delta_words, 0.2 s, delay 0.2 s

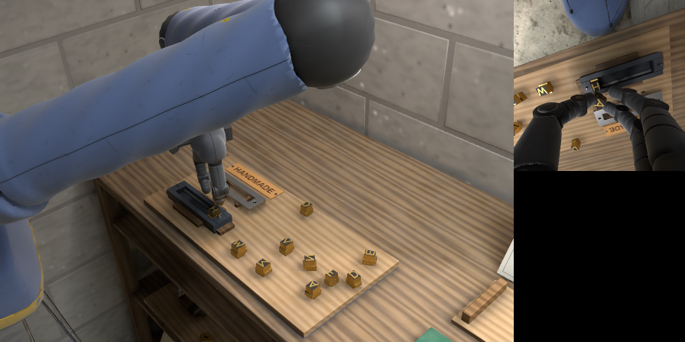R -133 729 992, 1 100 7, -32 -6 95, 16, tips 0 -18 176, 15 24 178, -15 17 179. Camera 829, -4 57 82, 100 6 0

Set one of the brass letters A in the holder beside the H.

R left 24 down 3 away 11 cw 36 close 15t500506498i500500500m500492497
